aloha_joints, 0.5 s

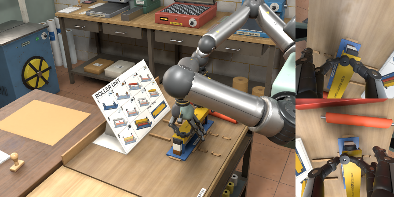R joints 128 23 -127 109 -59 26 -8, 506 -125 982, -1 0 -100, -100 0 1, 20, tips 0 -20 144, 23 78 145, 0 18 146, -23 78 145. L joints 121 30 -114 116 -71 20 8, 468 127 983, 0 -1 -100, 97 24 -1, 20, tips 0 20 144, 23 -86 142, 0 -18 146, -23 -86 142. Torso joints 701. Base. Camera -53 1201 1825, 47 -73 -49, -86 -51 -5
[2.107, 0.517, -1.995, 2.023, -1.235, 0.353, 0.138, 0.16, 0.000, 0.020, 0.144, 0.023, -0.086, 0.142, 0.000, -0.018, 0.146, -0.023, -0.086, 0.142, 2.226, 0.400, -2.221, 1.899, -1.033, 0.455, -0.143, 0.16, 0.000, -0.020, 0.144, 0.023, 0.078, 0.145, 0.000, 0.018, 0.146, -0.023, 0.078, 0.145, 0.701, 0.000, 0.000, 0.000]

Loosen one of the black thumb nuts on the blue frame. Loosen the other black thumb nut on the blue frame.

[2.115, 0.512, -2.008, 2.022, -1.223, 0.354, 1.171, 0.04, 0.000, -0.013, 0.126, 0.023, -0.086, 0.142, 0.000, 0.030, 0.112, -0.023, -0.086, 0.142, 2.236, 0.389, -2.236, 1.898, -1.021, 0.460, -1.177, 0.04, 0.000, 0.014, 0.125, 0.023, 0.078, 0.145, 0.000, -0.029, 0.113, -0.023, 0.078, 0.145, 0.701, 0.000, 0.000, 0.000]
